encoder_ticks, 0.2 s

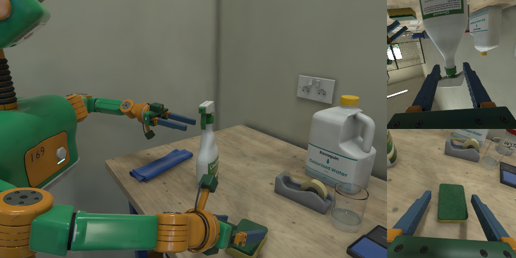R joints 85 19 -103 47 -27 33 -74, 568 6 62, 44 74 -51, 88 -47 8, 80. L joints 106 125 -113 136 120 -7 -44, 389 285 188, 95 -29 -9, 30 96 1, 45. Torso joints 795. Camera 572 -469 462, -20 92 -35, 98 21 -2
3011,2269,872,2583,1735,2426,1206,80,3253,3468,765,3590,3417,1972,1543,45,795

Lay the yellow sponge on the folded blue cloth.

2962,2238,896,2524,1734,2418,1157,80,3253,3469,765,3591,3417,1972,1543,45,795
